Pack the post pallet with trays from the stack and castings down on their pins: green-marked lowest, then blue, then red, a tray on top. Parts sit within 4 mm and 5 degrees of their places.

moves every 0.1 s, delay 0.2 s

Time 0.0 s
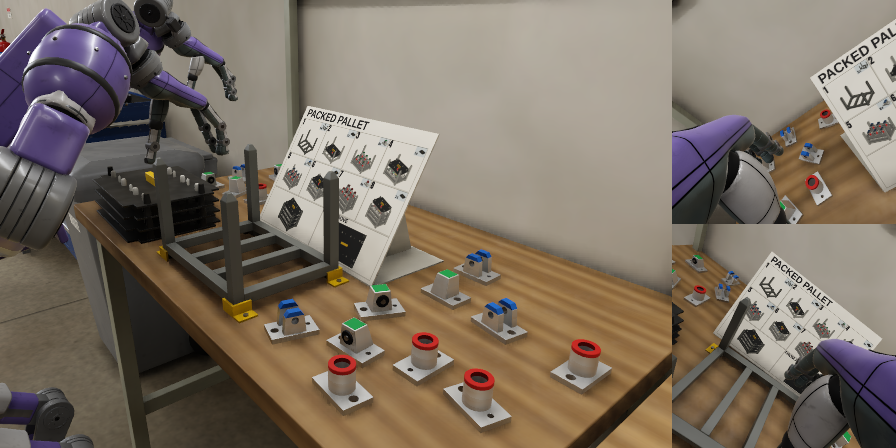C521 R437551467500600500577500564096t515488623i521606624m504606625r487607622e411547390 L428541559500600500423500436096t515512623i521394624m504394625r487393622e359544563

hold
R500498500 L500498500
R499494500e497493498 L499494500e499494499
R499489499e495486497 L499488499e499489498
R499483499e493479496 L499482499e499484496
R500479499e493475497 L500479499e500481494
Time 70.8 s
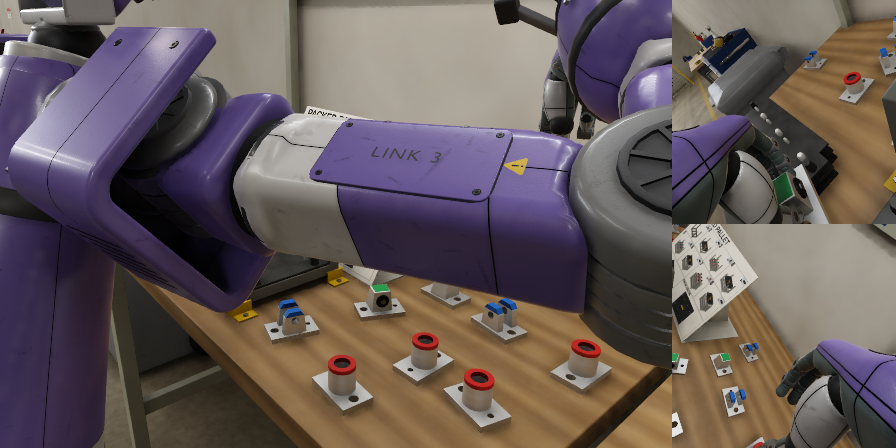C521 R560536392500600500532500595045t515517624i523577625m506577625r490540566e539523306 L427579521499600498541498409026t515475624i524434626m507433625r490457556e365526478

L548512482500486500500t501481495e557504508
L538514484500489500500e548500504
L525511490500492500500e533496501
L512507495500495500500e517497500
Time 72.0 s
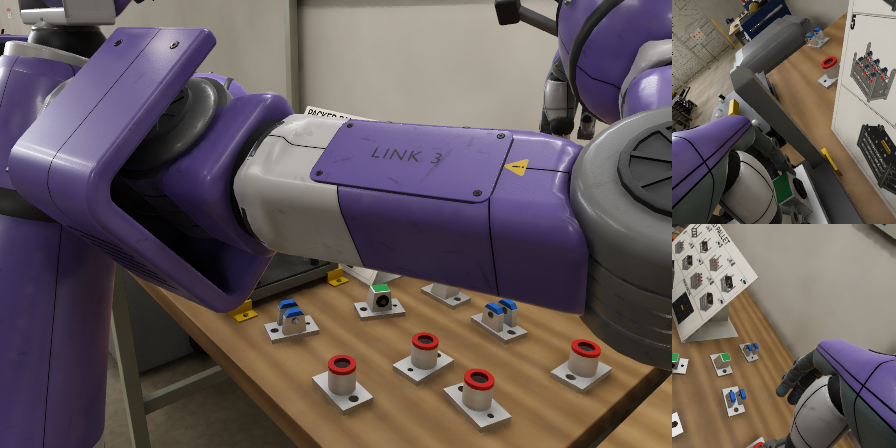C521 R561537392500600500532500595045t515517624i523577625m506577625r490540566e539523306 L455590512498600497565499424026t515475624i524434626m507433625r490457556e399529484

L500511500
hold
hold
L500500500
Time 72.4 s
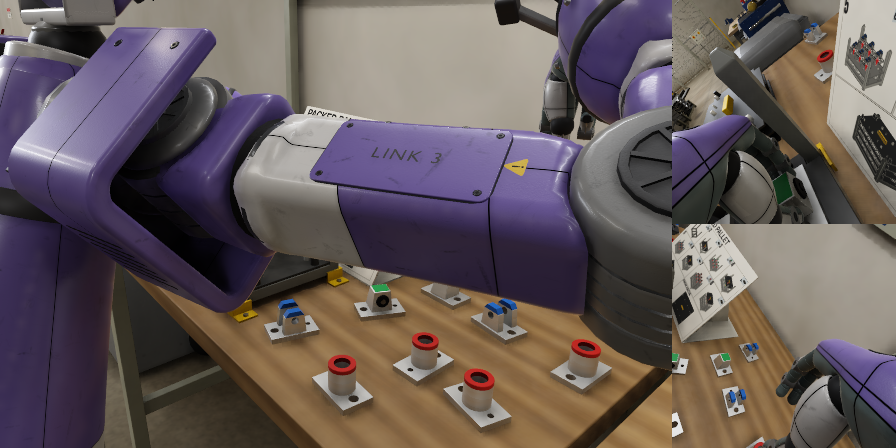C521 R560537392500600500532500595045t515517624i523577625m506577625r490540566e539523306 L455594512498600498565500424026t515475624i524434626m507433625r490457556e400531484

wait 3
Lt501490498i499505499m500504499
Lt499500500i500501500m500501500
L500499500t500501500i500499500m500499500
L500497500t500501500i500498500m500498500
L500489498t500501500i500498500m500498500
L501478496501501500500t500502500i500497500m500497500e499486501
L505467487501506500500t500508500i500491500m500492500r500501504e498472501
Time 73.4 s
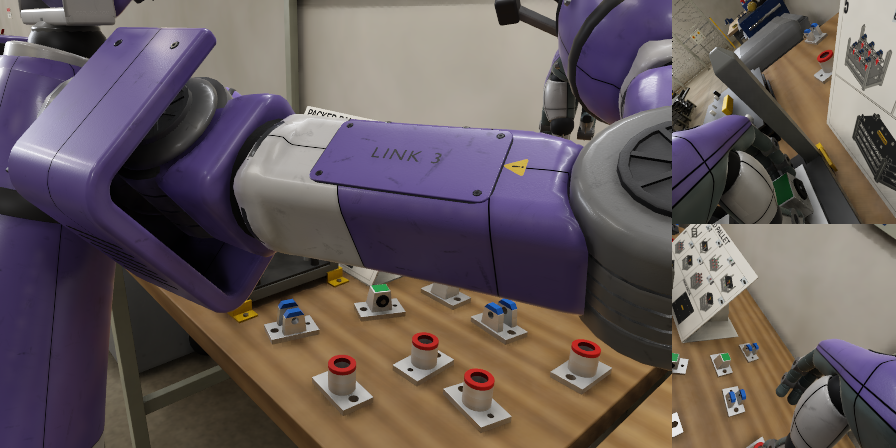C521 R560537392500600500532500595045t515517624i523577625m506577625r490540566e539523306 L455594512498600498565500424030t514477625i524432626m507432625r490457556e400531484

L509463475500512500500t501508500i500489500m500491500r500502506e499462500
L512466463500516500500i500492499r500503507e503456497
L515474455500517500500r500501505e508459495
L517481452499517500500r500500504e513469494
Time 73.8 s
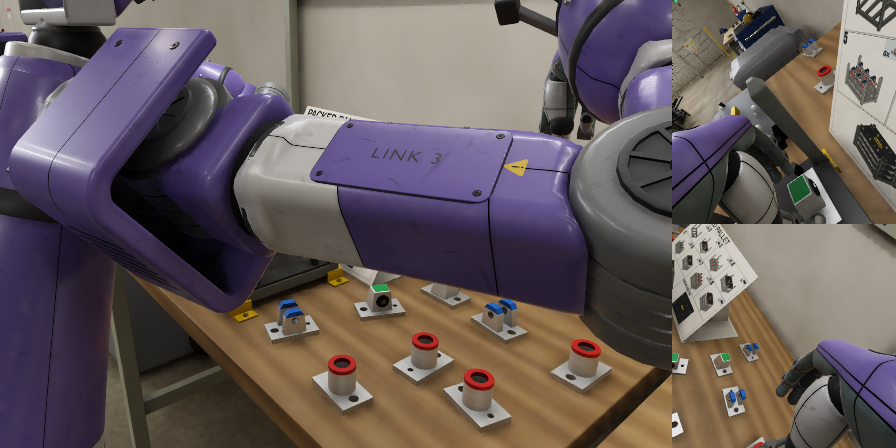C521 R560537392500600500532500595045t515517624i523577625m506577625r490540566e539523306 L457582507498600499558500418044t514483625i524424626m507425625r490458559e399521484

L519486449499517501500m499499500e519473493
L520487449499517500500r500500502e522477492
L522490450499517500500e525484492
L525490452499517500500
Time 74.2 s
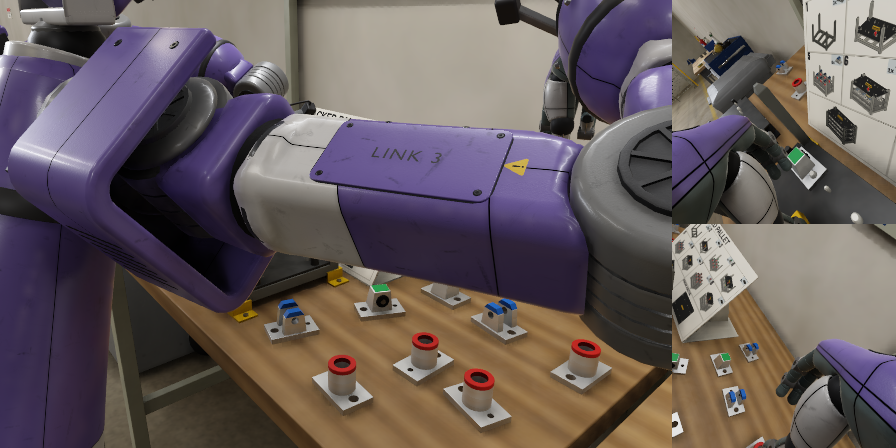C521 R560536392500600500532500595045t515517624i523577625m506577625r490540566e539523306 L464573487498600500536501407050t515486625i524421625m507421625r490460565e404507482

L529492453500517500500
L534493456500517500500
L539492461499518499500e536493485
L544492468499518499500
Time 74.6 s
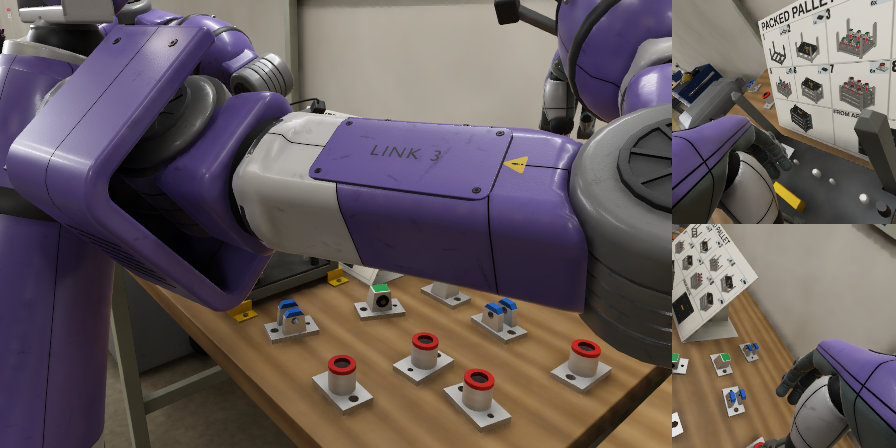C521 R560537392500600500532500595045t515517624i523577625m506577625r490540566e539523306 L474569467498600500513501401050t515486625i524421625m506421626r490460566e416502478

L547492475499517499500
L552493482500517499500
L555494488500517499500
L555495495500517499500
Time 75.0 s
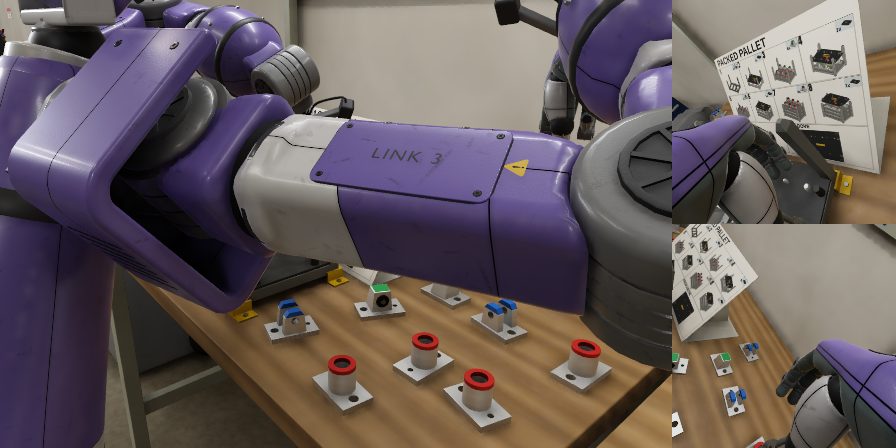C521 R560536392500600500532500595045t515517624i523577625m506577625r490540566e539523306 L491566453498600500488500401050t515486625i524421625m506421626r490460566e430500472

L556496499500518499500
L556500503500518499500
L555503505500517499500
L554508507500517498500e522529489
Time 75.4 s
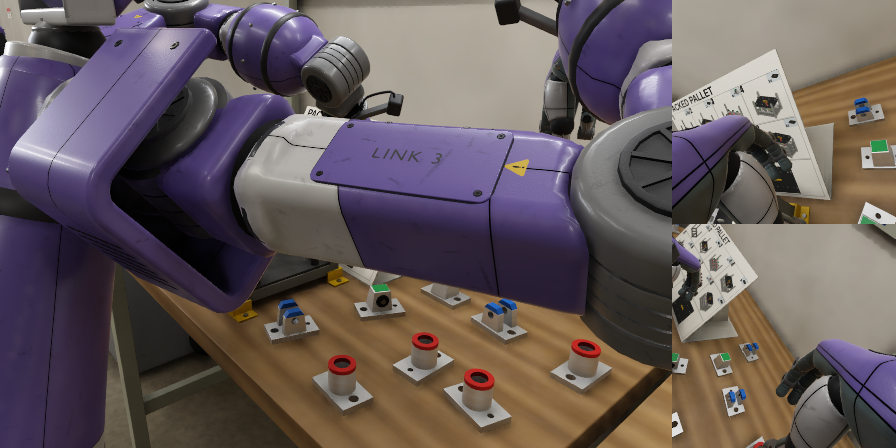C521 R560536392500600500532500595045t515517624i523577625m506577625r490540566e539523306 L514564450498600501464500407050t515486625i524421625m506421626r490460566e442502465

L553515508500518498500e521541490
L545528508500517498500e518549491
L536538507500517498500
L524547505500516499500e506541494
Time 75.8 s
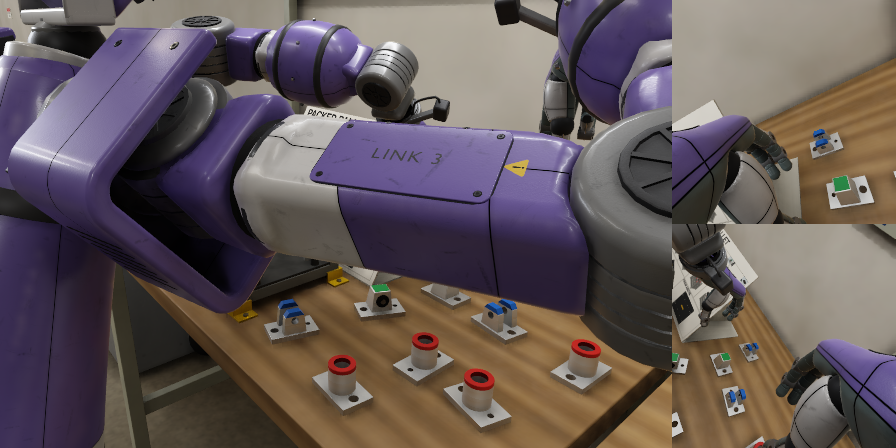C521 R560537392500600500532500595045t515517624i523577625m506577625r490540566e539523306 L537567451499600500441499419050t515486625i524421625m506421626r490460566e452513459

L514548504500515499500e500539497
L506543503500513499500
L502531503500509498500
L500518502500505499500
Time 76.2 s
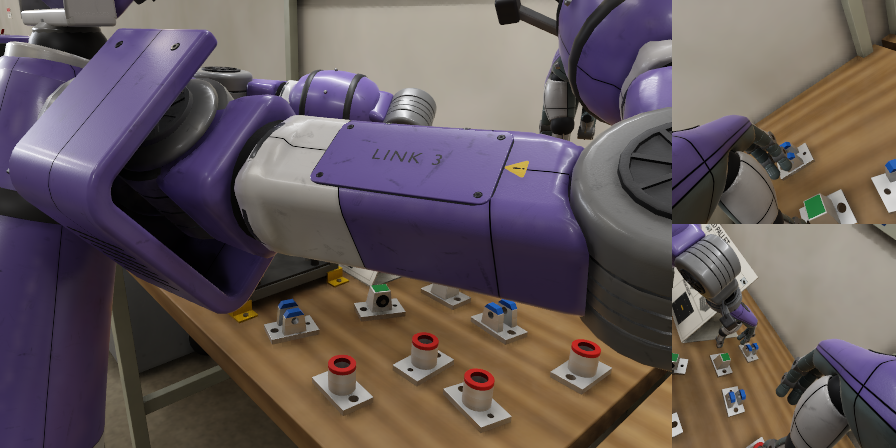C521 R561536392500600500532500595045t515517624i523577625m506577625r490540566e539523306 L548584453499600500424499435050t515486625i524421625m506421626r490460566e456530456

hold
hold
hold
hold
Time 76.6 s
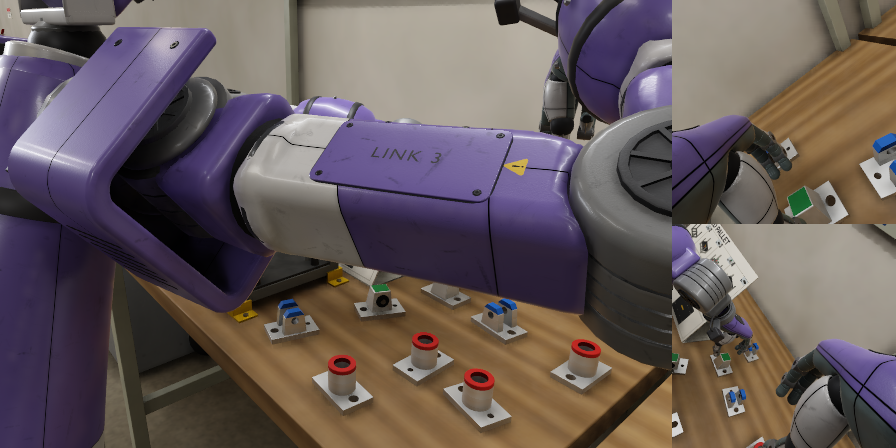C521 R560537392500600500532500595045t515517624i523577625m506577625r490540566e539523306 L548592453500600500419500442050t515486625i524421625m506421626r490460566e455536456

hold
L500500501
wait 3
L501511501501500500500
L501522501
L501527500e500522494
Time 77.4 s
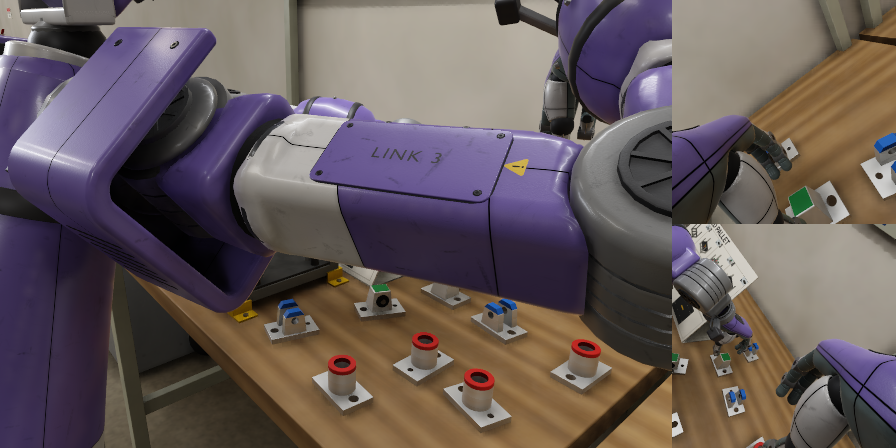C521 R560537392500600500532500595045t515517624i523577625m506577625r490540566e539523306 L548593454500600500419500441050t515486625i524421625m506421626r490460566e455536456

L500524500
L499518500
L500511500
hold
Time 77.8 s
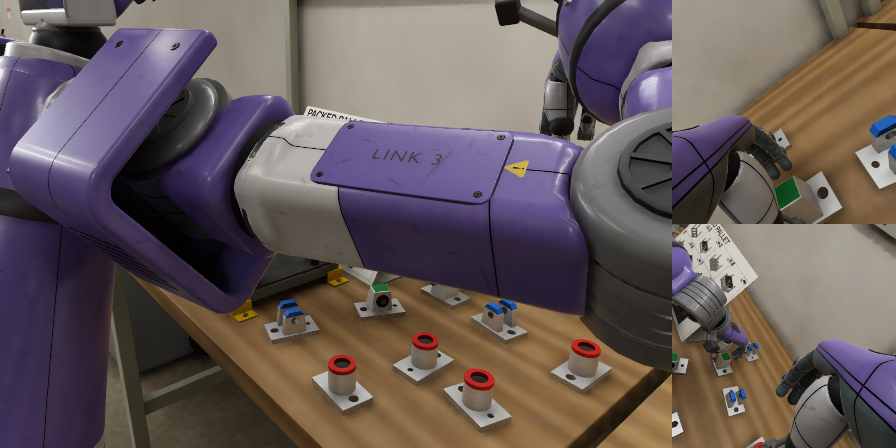C521 R561537392500600500532500595045t515517624i523577625m506577625r490540566e539523306 L549602454500600500419500441050t515486625i524421625m506421626r490460566e455543454

hold
hold
Lt500497500i500503500m500503500
Lt500491500i500508500m500509500
Lt500488500i500512500m500512500
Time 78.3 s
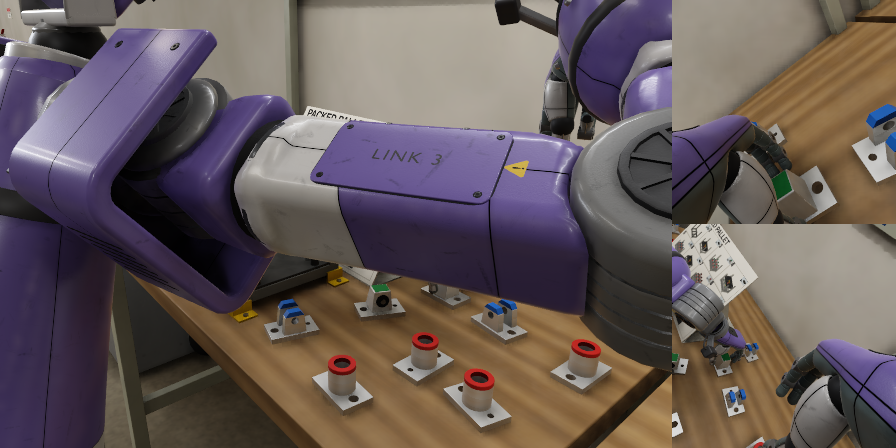C521 R561536392500600500532500595045t515517624i523577625m506577625r490540566e539523306 L549605454500600500419500442050t515486625i524421625m506421626r490460566e455544454

Lt500488500i499512500m500511500
Lt500491498i499504499m500505498r500500499
Lt502478493i498508497m500509495r500500497
Lt504465486i498515495m500515493
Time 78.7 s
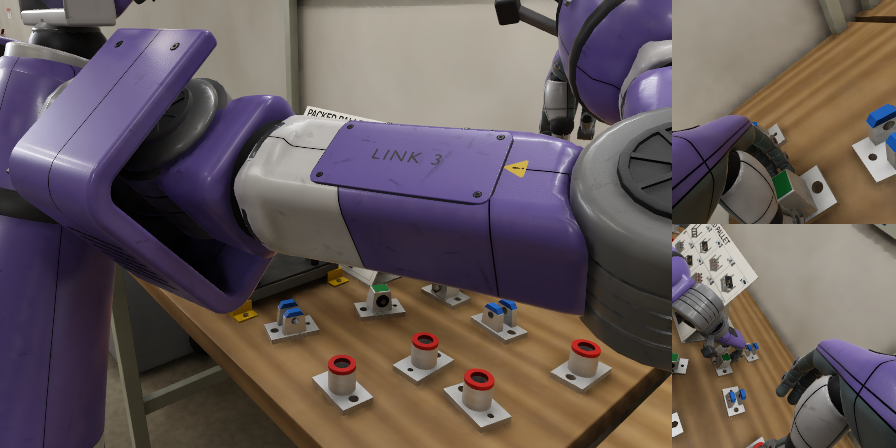C521 R560537392500600500532500595045t515517624i523577625m506577625r490540566e539523306 L549605454500600500419500442031t515477625i524431625m506431626r490460566e455544454

Lt504463484i498518494m499517492r500500497
Lt504463484i498520494m499520492r500500497
Li498521494
L500498500r500500497
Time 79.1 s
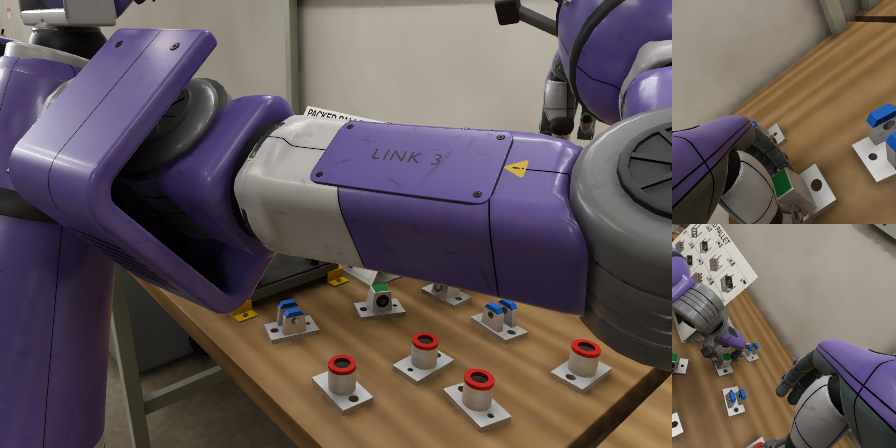C521 R560537392500600500532500595045t515517624i523577625m506577625r490540566e539523306 L549605454500600500419500442027t516473624i524431625m506431625r490460563e455544454

L500488499t503464484i498520494r500499497
L500474499t503466486i497518494m500518493
L500459500t502469488i498516495m500516494r500499497
L499449500t502471490i498515496m499515495r500499498
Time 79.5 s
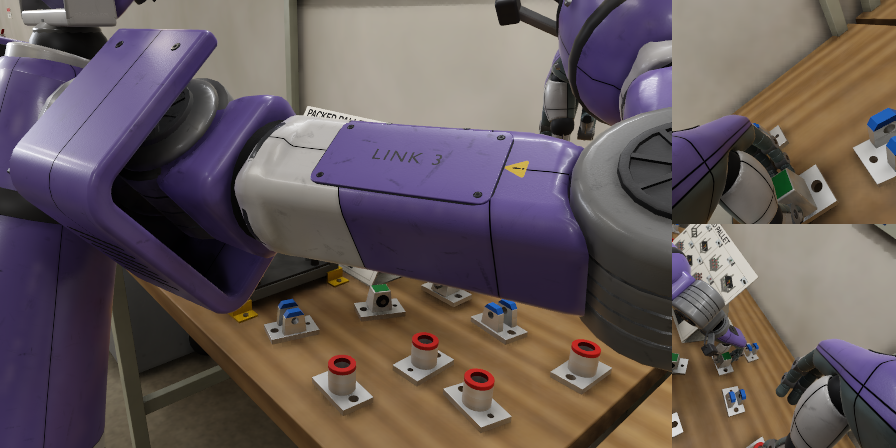C521 R561537392500600500532500595045t515517624i523577625m506577625r490540566e539523306 L549602454500600500419500441027t516474624i524431625m506432625r490459559e455544454

L498444500500499500500t502473491i499514496m499514495e499469507
L498444499t502475491i498513496r500499499e500468505
L497444498t502476492i498512497m500513495r500499499e499468504
L495444498t502477493m499512496e498463504
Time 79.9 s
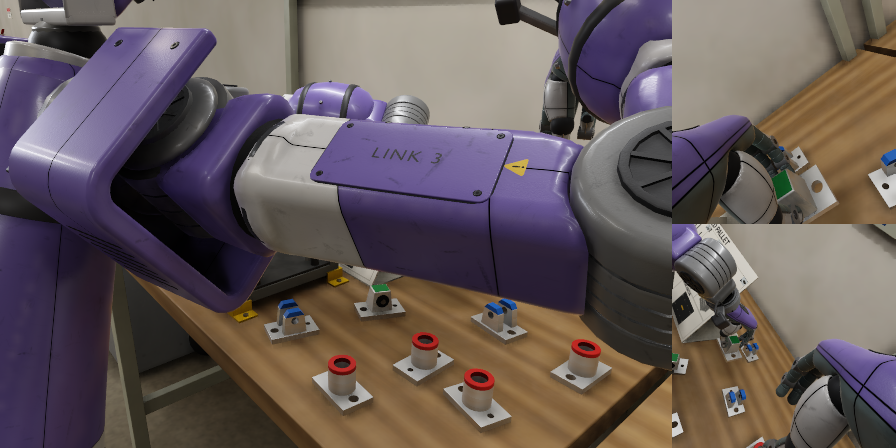C521 R561536392500600500532500595045t515517624i523577625m506577625r490540566e539523306 L548581454501600501419501441028t515474624i524432625m506431625r490458556e454534457

L493443498t502474491i498513496m499513495e496460503
L491444497500499500500t502472490i499514496m499514494e494459501
L487447495e491460501
L483448494t503469488i498515495m499516494e488461502
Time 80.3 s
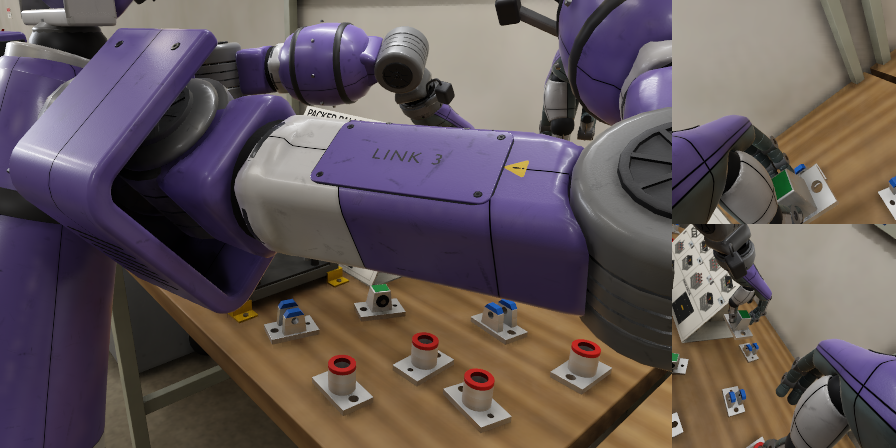C521 R561536392500600500532500595045t515517624i523577625m506577625r490540566e539523306 L546558453500600501420501441028t515474624i523432625m506432625r490457556e453519459

L475450493t503468488i498516495e482464506
L468455490
L461463489t503467487
L455470489499499501500
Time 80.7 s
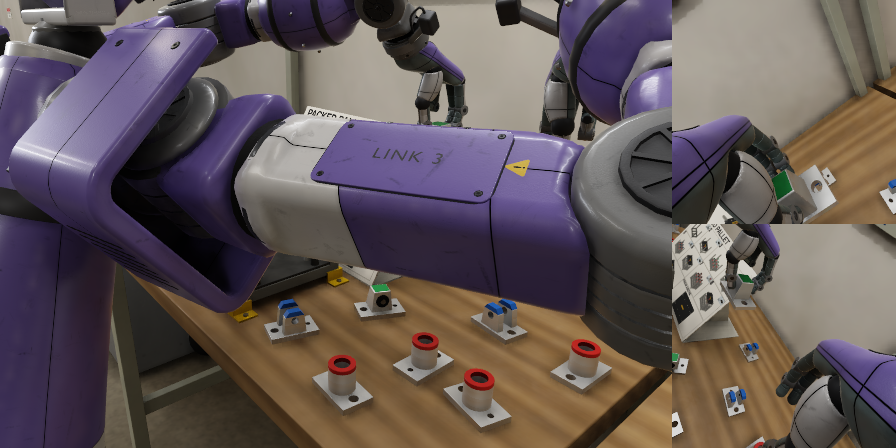C521 R561536392499600500532500595045t515517624i523577625m506577625r490540566e539523306 L538537450501600501420501440027t515474624i524432625m505432625r490457556e448503460

L451478493t503469488i498515495m500515494
L448484499t503470489i498514496e462489519
L447488509e457494521
L449490519500499501500t502471490m500514495e454499521
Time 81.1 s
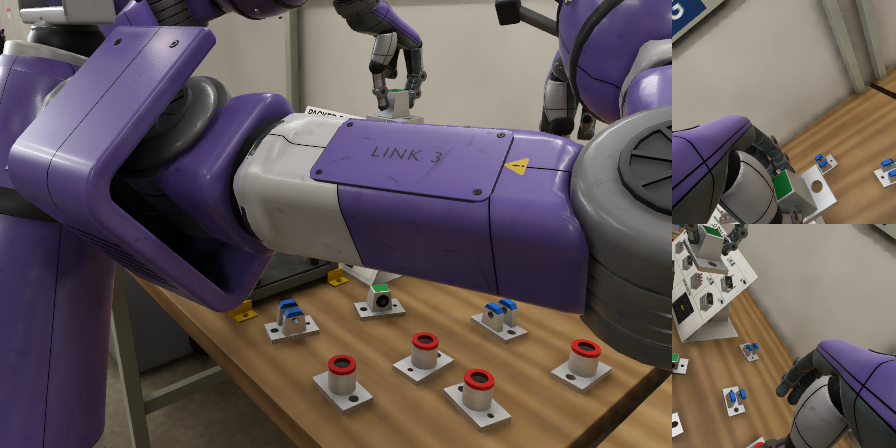C521 R561537392499600500532500595045t515517624i523577625m506577625r490540566e539523305 L519526446501600501420501440027t515474624i524432625m506432625r490457556e436496466

L455494529e454505520
L459498537t502472490e453508518
L465509541t502473491i498513497
L470520542
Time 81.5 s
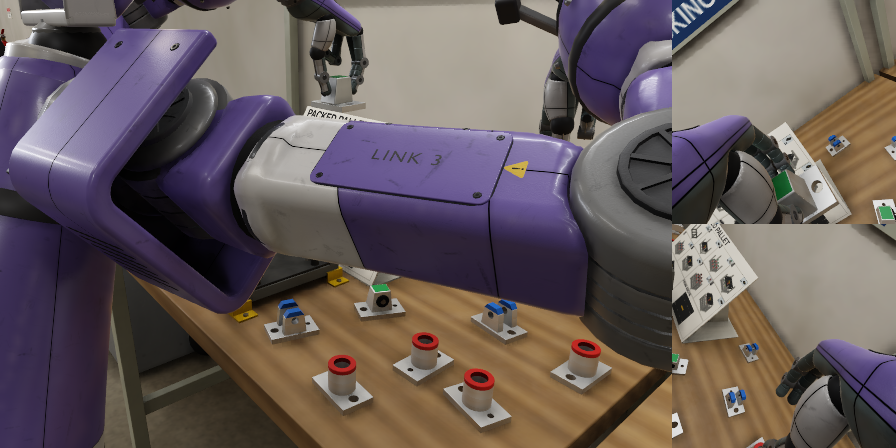C521 R560536392500600500532500595045t515517624i523577625m506577625r490540566e539523306 L499522455501600501421501439028t515474624i524432625m506432625r490457556e418495475

L477532536500499500500t502474491m500513495
L482542528
L487549520t502475492i499512496
L491551514t502476492e481526505
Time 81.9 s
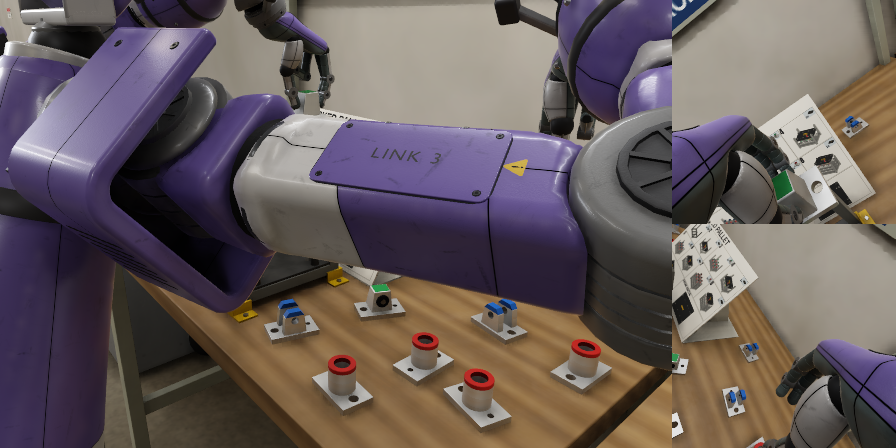C521 R560537392500600500532500595045t515517624i523577625m506577625r490540566e539523306 L487532471501600501421501438028t515474624i523432625m506432625r490457556e401503481

L494554509500499501500e488523503
L496555506t502475492
L498556504t503473491i498513497m499514495
L498554503t503470489i498515496m499515494
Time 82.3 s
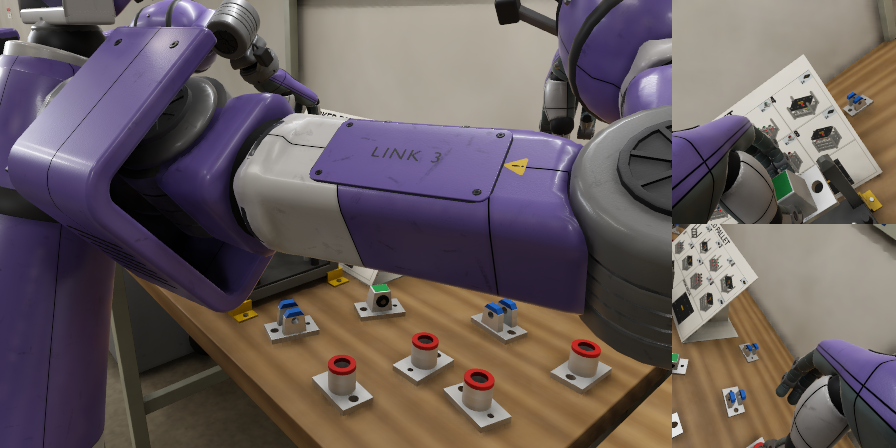C521 R560536392500600500532500595045t515517624i523577625m506577625r490540566e539523306 L484554476500600501422500438028t515475624i524432625m507432625r490457556e393515484

L498552502t503469489
L499550500t503470489e498523500
L500540500500499499500t503471490i498514496e500518499
L500531500e500515499
